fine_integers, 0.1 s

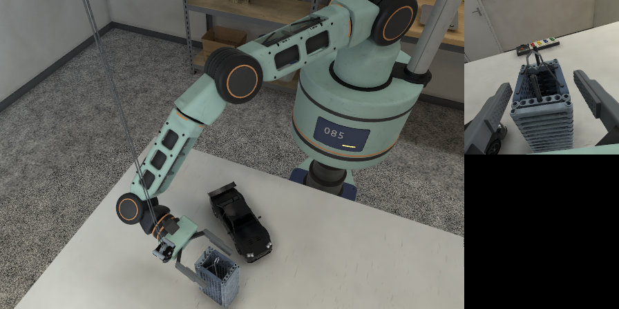R 643 -169 886, 20 96 -18, 98 -20 0, 80. Camera 926 -9 1614, -61 -26 -74, -39 92 0
64343,-16889,88578,-15012,-12234,-12542,7999

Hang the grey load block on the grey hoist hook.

64465,-16118,87845,-15019,-12241,-12547,8000
